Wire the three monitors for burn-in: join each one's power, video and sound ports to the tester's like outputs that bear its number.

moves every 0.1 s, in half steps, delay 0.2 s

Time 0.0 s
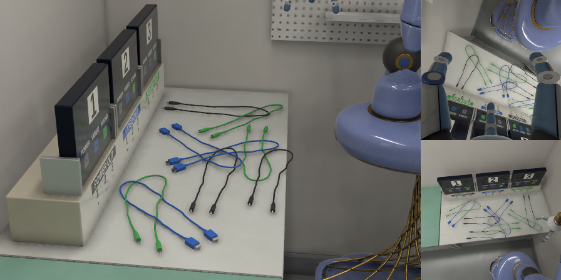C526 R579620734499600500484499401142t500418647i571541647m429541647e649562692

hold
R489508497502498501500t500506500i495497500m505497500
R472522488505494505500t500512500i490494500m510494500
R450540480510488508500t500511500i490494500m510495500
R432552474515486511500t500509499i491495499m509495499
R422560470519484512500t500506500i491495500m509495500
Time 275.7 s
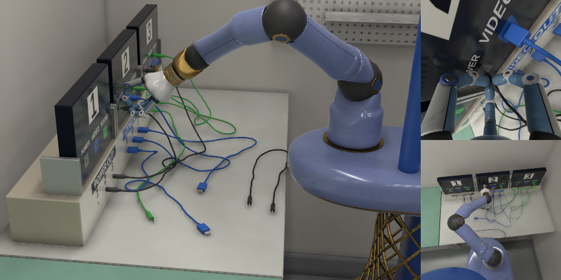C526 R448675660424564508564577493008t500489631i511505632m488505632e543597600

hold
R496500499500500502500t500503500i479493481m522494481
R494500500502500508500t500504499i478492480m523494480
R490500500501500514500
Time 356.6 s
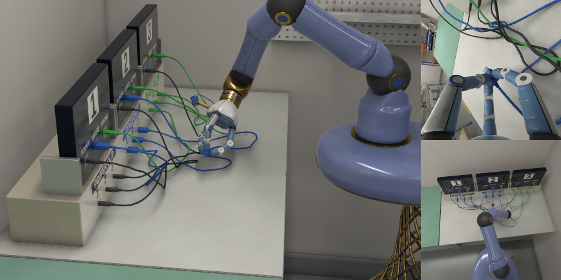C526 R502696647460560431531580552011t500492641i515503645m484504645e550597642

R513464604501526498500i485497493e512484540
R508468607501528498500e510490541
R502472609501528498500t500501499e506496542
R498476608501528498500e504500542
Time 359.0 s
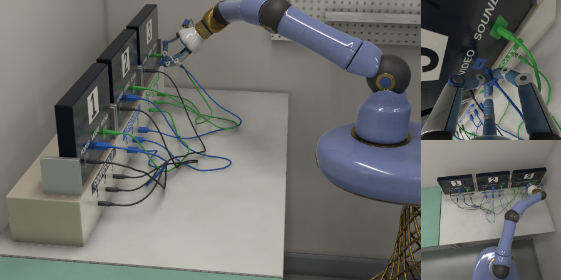C526 R466673759425566504565575492010t500493641i515503645m484504645e548616685

Ri484498493
R498500500
R492500500502502501500
R487500499504506501500
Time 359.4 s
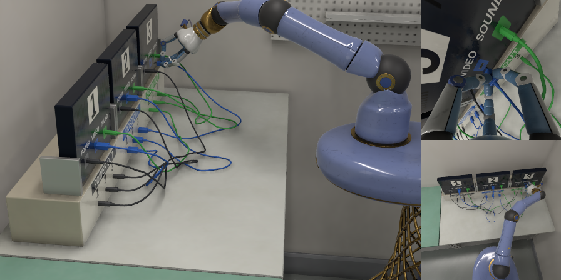C526 R465673759424565504565576492010t500493641i515503645m484504645e548616684

R485500498504504501500
R487500499t500500499
R488500501
R488498501
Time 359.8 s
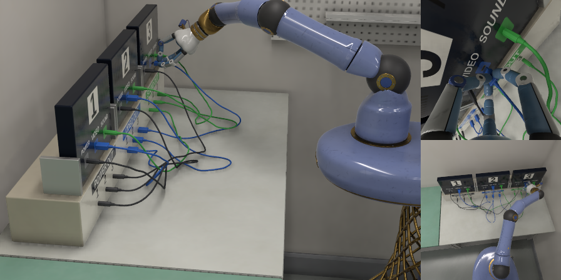C526 R463673759424565508564576492010t500493641i515503645m484504645e547617683

hold
Rt500500501i485497493m515496493
hold
hold
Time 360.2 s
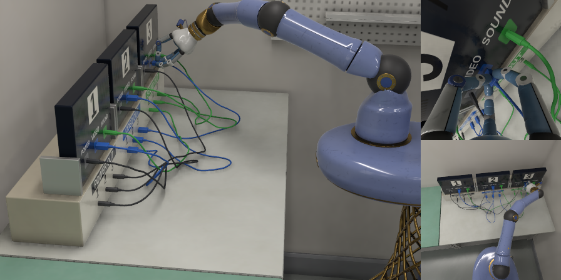C526 R461673759424565508564576492010t500493641i515503645m484504645e547617684

R490500500t500502499i482495491m518495491
R486500501t500506496i477493487m522492487
R486500501i476492486m523492486
R484500500
Rt500504498m523492487
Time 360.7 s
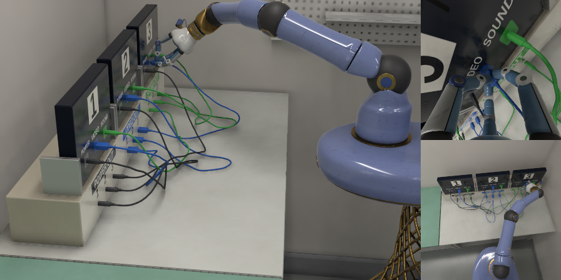C526 R461672760424565508564576492008t500495640i515503644m484504644e547618685

hold
hold
hold
R500502498
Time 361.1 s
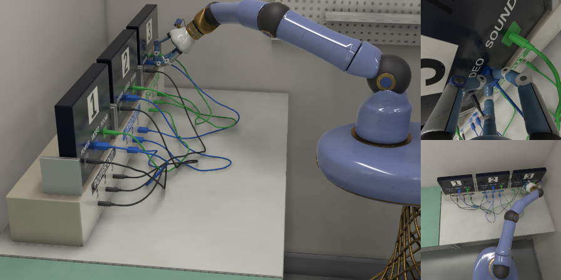C526 R460672760424565508564576492008t500495640i515503644m484504644e547619685

R503502497
R503502497m523493487
hold
Ri475494486m523494487
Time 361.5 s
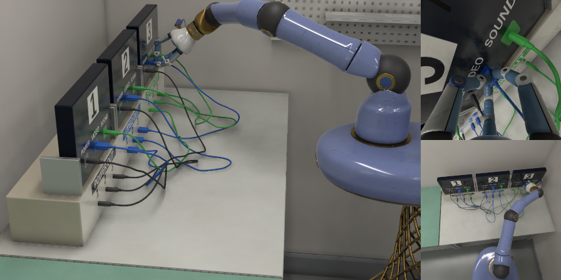C526 R460672759424564508564576492009t500494640i515502644m484503644e547618684

Rt500505497
Rt500504498i482494490m517494491
Rt500501499i493498497m506498497
Rt500499500i501500500m500501500
Rt500499500i501501500m499501500
Rt500498500i501501500m499501500
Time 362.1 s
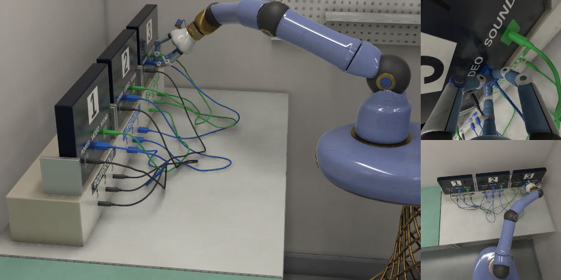C526 R460673759424564508564576492010t500494641i516502645m484503644e547618684

Rt500498500i501501500m499501500
Rt500492502i504504500m496504500
Rt500485504i508509501m492509501
Rt500484504i507509501m494509501
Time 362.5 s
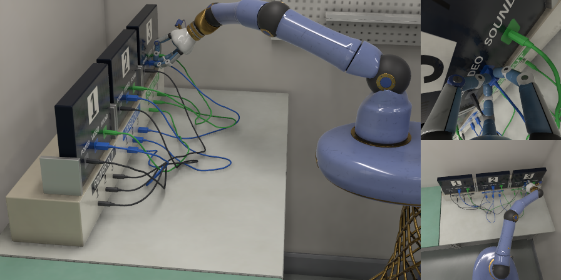C526 R460673759424564508564576492014t500492641i518503645m482504645e547618684

Rt500488503i504507501m496506501
Rt500493502m499503501
Rt500494503
Rt500493503i501501501
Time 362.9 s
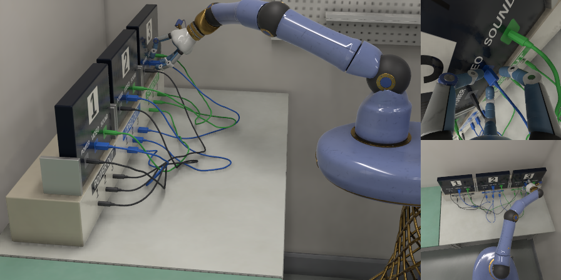C526 R460673759424565508564576492037t500476644i525513646m475513646e547618684

Rt500492503
Rt500491502m500501500
Rt500490503
Rt500489503
R498496500t500487503i501502500m498501500
R504488501t500479502i506504500m493504500
R514478499t500476502i507505500m493504500
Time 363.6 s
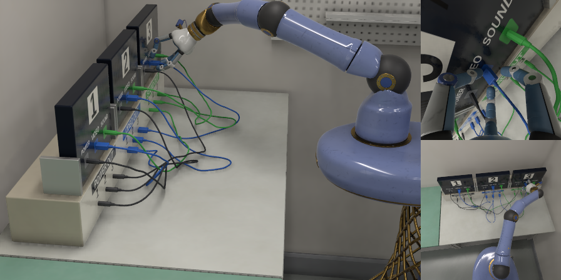C526 R461673759424565508564576492040t500475646i526514647m475515646e547618684

R532470494t500477501m494503500e503470481
R551466489t500482501e507456471
R573470480t500497500e514442464
R588474472t500509500e519436460
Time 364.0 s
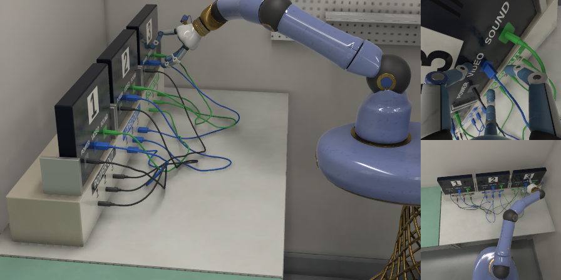C526 R468667758424564508564577492067t500450647i532519647m467519647e548611680

R588486466t500512499e521440460
R585496460t500509499e523446461
R586500458e526450465
R586498458t500502500e527452467
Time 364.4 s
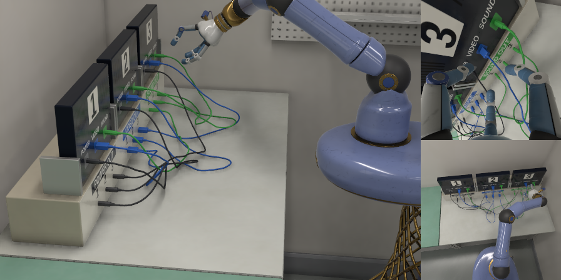C526 R486664752423564509563577492061t500460646i533519647m467519647e552598671

R586498458e530454470
R584500458e533458473
R579502460e532462478
R568500467e529468483
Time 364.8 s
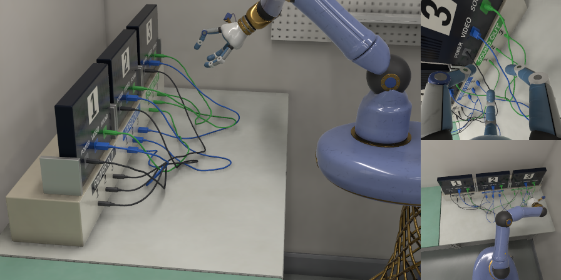C526 R504664743423564509563577492060t500462646i533519647m467519647e559588665

R551502473e522476488
R534502481e515486492
R518502489
hold
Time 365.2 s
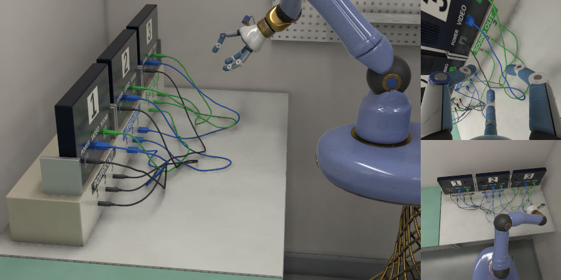C526 R515664737424564508564577492060t500462646i533519647m467519647e563583662

hold
hold
hold
hold
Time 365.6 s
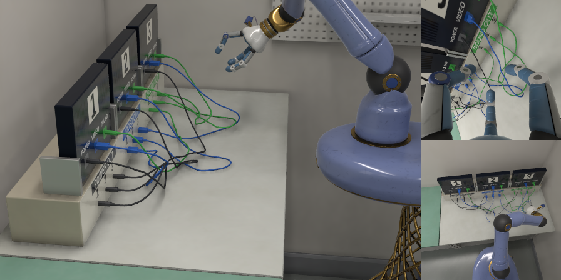C526 R516664737424564508564576492060t500462646i533519647m467519647e564582661

hold
hold
hold
hold
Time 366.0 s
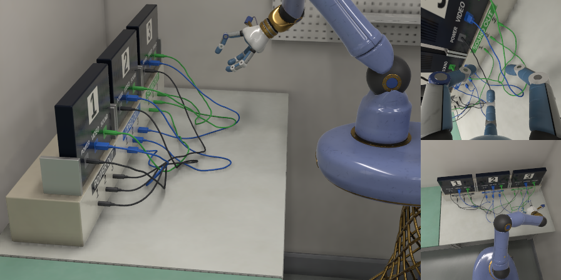C526 R516664737424564508564576492060t500462646i533519647m467519647e564582662

hold
hold
hold
hold
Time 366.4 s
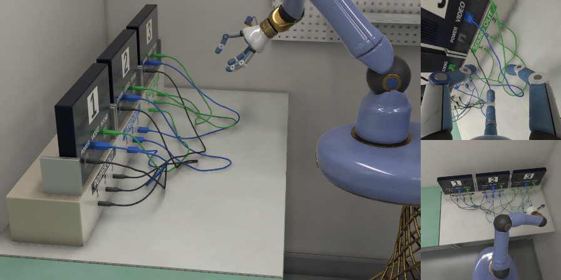C526 R516664737424565508564576492060t500462646i533519647m467519647e564582662

done
